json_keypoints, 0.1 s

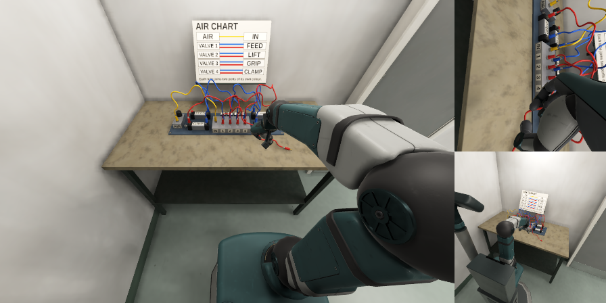R 495 6 1001, 13 -44 -89, 76 62 -20, 11, tips 17 29 106, 18 65 108, 6 44 74. Base. Head 0 49. Camera 18 172 1473, 66 0 -75, -1 -100 0
{"arm": {"points": [479.7, 58.7, 1108.3, 483.0, -3.4, 1004.5, 506.4, 15.9, 998.3], "thumb": [17.5, 28.6, 106.4], "index": [17.5, 65.2, 107.8], "middle": [6.3, 43.9, 73.9]}, "base": [0.0, 0.0, 0.000], "head": [-0.007, 0.849]}

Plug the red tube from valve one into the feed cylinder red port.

{"arm": {"points": [461.5, 9.7, 1118.8, 443.0, -49.3, 1014.8, 468.1, -33.5, 1005.9], "thumb": [17.2, 28.5, 106.3], "index": [17.3, 65.7, 107.7]}, "base": [-0.1, 0.0, 0.000], "head": [-0.008, 0.849]}
